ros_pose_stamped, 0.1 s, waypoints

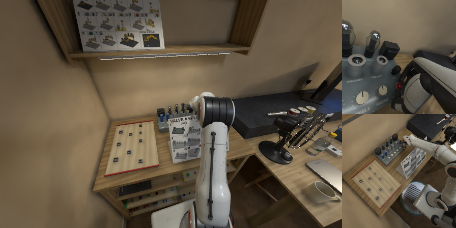R 717 -301 874, 0 0 -100, 67 -74 0, 13, tips 24 42 154, 24 91 157, 9 62 105, -14 57 94, -30 55 85. Base. Camera 26 132 1545, 77 -21 -61, -27 -96 0
pose: {position: {x: 0.7175, y: -0.3005, z: 0.8736}, orientation: {x: 0.934, y: 0.358, z: 0.001, w: 0.001}}
gripper: {position: 0.0134}
thumb: {thumb_x: 0.0244, thumb_y: 0.0417, thumb_z: 0.1544}
index: {index_x: 0.0244, index_y: 0.0911, index_z: 0.1567}
middle: {middle_x: 0.0093, middle_y: 0.0617, middle_z: 0.1054}
ring: {ring_x: -0.0142, ring_y: 0.0571, ring_z: 0.0936}
little: {little_x: -0.0300, little_y: 0.0554, little_z: 0.0848}
base: {forward: 0.0000, left: 0.0000, turn_left: 0.000}

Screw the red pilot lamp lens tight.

pose: {position: {x: 0.7166, y: -0.3000, z: 0.8730}, orientation: {x: 0.934, y: 0.356, z: 0.000, w: 0.004}}
gripper: {position: 0.0090}
thumb: {thumb_x: 0.0244, thumb_y: 0.0466, thumb_z: 0.1544}
index: {index_x: 0.0254, index_y: 0.0861, index_z: 0.1567}
middle: {middle_x: 0.0092, middle_y: 0.0618, middle_z: 0.1057}
ring: {ring_x: -0.0144, ring_y: 0.0577, ring_z: 0.0930}
little: {little_x: -0.0295, little_y: 0.0555, little_z: 0.0848}
base: {forward: 0.0001, left: 0.0000, turn_left: 0.001}
